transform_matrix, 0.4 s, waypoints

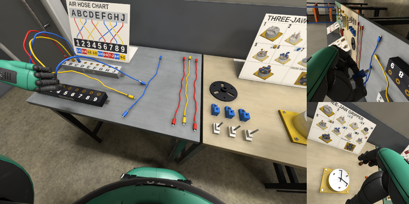R 297 -500 422, 1 0 -100, 86 -51 1, 96, tips 15 -12 123, 21 106 124, 4 106 125, -13 107 122, -28 104 102. L 391 362 177, 67 -29 -68, 39 92 -1, 2, tips 19 -34 106, 19 -56 108, 7 -45 63, -10 -43 56, -22 -42 51. Base. Head 5 48. Camera 127 7 473, 57 6 -82, 8 -100 -1
right matrix: 0.507 0.862 0.008 0.297 0.862 -0.507 0.000 -0.500 0.004 0.006 -1.000 0.422; gripper: 0.096; thumb: 0.015 -0.012 0.123; index: 0.021 0.106 0.124; middle: 0.004 0.106 0.125; ring: -0.013 0.107 0.122; little: -0.028 0.104 0.102
left matrix: -0.631 0.394 0.668 0.391 0.265 0.919 -0.292 0.362 -0.729 -0.007 -0.684 0.177; gripper: 0.002; thumb: 0.019 -0.034 0.106; index: 0.019 -0.056 0.108; middle: 0.007 -0.045 0.063; ring: -0.010 -0.043 0.056; little: -0.022 -0.042 0.051
base: 0.000 0.000 0.000
head: 0.083 0.842

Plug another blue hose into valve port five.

right matrix: 0.507 0.862 0.007 0.296 0.862 -0.507 0.001 -0.501 0.004 0.005 -1.000 0.422
left matrix: -0.609 0.108 0.786 0.418 0.061 0.994 -0.089 0.392 -0.791 -0.006 -0.612 0.165; gripper: 0.000; thumb: 0.019 -0.045 0.100; index: 0.021 -0.041 0.097; middle: 0.007 -0.046 0.062; ring: -0.010 -0.043 0.055
head: 0.083 0.840
